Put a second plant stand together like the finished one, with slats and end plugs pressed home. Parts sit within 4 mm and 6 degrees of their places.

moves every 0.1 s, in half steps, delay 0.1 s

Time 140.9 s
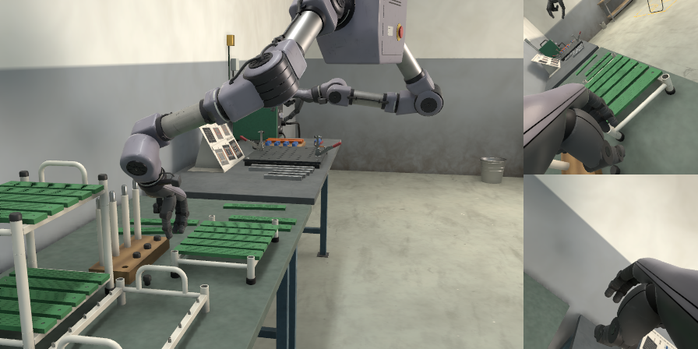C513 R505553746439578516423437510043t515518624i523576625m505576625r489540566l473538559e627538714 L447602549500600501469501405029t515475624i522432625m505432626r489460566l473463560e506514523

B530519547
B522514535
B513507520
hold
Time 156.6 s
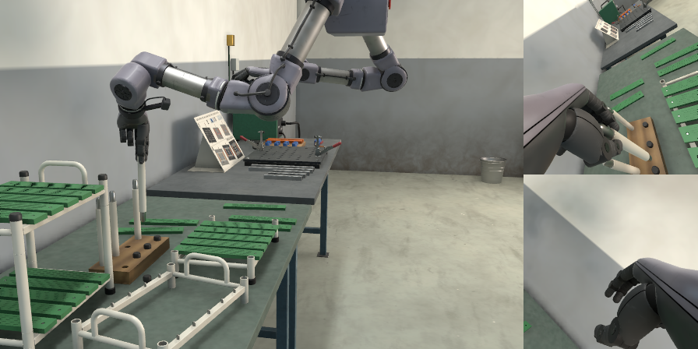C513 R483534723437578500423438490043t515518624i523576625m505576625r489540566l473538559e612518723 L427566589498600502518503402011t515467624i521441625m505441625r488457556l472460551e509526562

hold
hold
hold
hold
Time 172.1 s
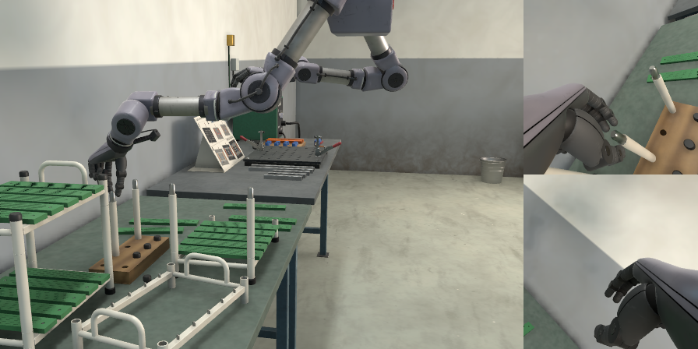C513 R482534724437578500423437490043t515518624i523576625m505576625r489540566l473538559e612518723 L403589593497600501575503433030t515475625i522431626m505431625r489460566l473463559e499523579

L500542500
L500526500
L498508499
hold
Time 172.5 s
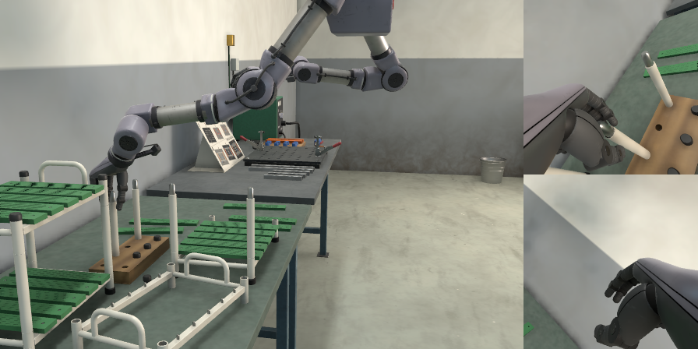C513 R482534724437578500423437490043t515518624i523576625m505576625r489540566l473538559e612518723 L403596593496600501575503433030t515475625i522431626m505431625r489460566l473463559e497522580

Lt500497500i500503500m500502500
Lt500494500i499507500m500505500
Lm500505500
Lt500495500i499507500m500505500
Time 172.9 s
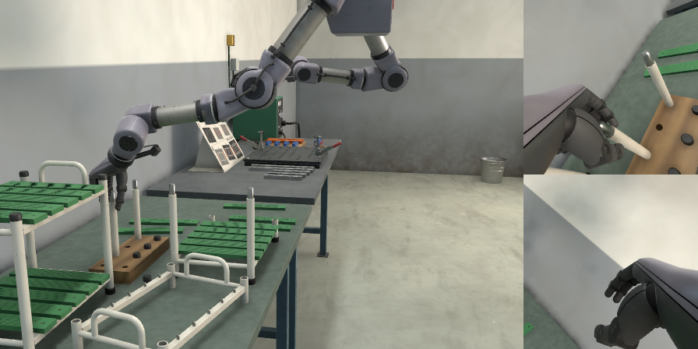C513 R482534724437578500423437490043t515518624i523576625m505576625r489540566l473538559e612518723 L403596593496600501575503433020t515471625i522436626m505435625r489460566l473463559e497522580

Lt500495500i499507500m500505500
Lt500495500i499507500m500505500
Lt500500499i500502499m500505500
Lm500506500
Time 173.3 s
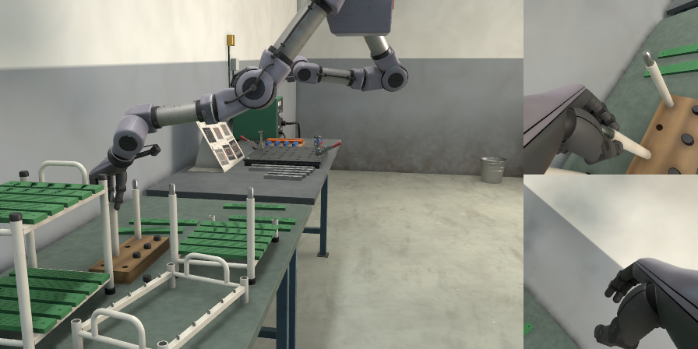C513 R482534724437578500423437490043t515518624i523576625m505576625r489540566l473538559e612518723 L403596593496600501575503433014t515469625i522441627m505440626r489460566l473463559e497522580

Lt501492498i499507498m500502499
Lt501484497i499510498m500503498r500500497l500500498
L500496500t502481495i499510497m500504497
L500478500t502483495i499511497r500500497l500500497
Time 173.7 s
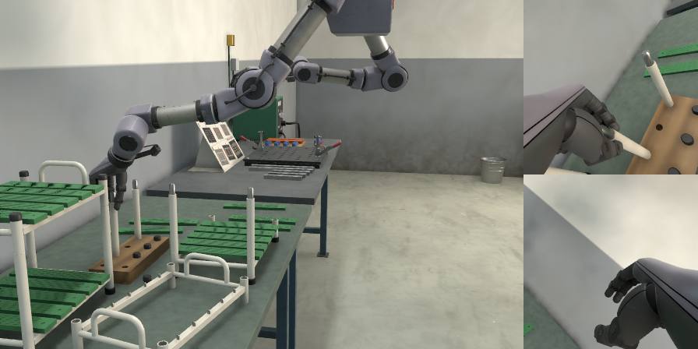C513 R482534724437578500423437490043t515518624i523576625m505576625r489540566l473538559e612518723 L403596593496600501575503433012t514468625i521441627m505441626r489460564l473463558e497522580

L500456500i499511496m500506497r500500497
L500446500i499512496l500500498
L500452500t502483495r500500497l500500498
L500470500t503481494i499513496m500507497r500500497l500500498
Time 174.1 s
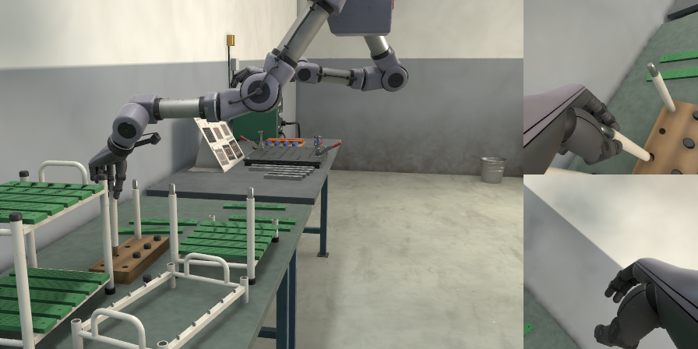C513 R482534724437578500423437490043t515518624i523576625m505576625r489540566l473538559e612518723 L403586593496600501575503434011t514468625i521441627m505442625r489460561l473463555e501524578

Lt503479493i499514495m500508496l500499498
Lr500499497l500499498
Ll500499498
hold
